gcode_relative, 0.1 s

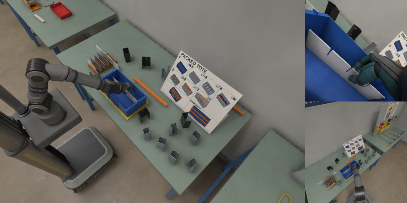R 481 -187 55, 6 4 -100, 100 -5 6, 12, tips 13 27 105, 18 52 105, 3 51 105. Base. Camera 135 -785 1031, 36 38 -85, 73 -68 0

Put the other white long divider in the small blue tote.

G91 G1 X-0.1 Y0.0 Z3.4 A0.0 B0.0 C0.0 S12.2
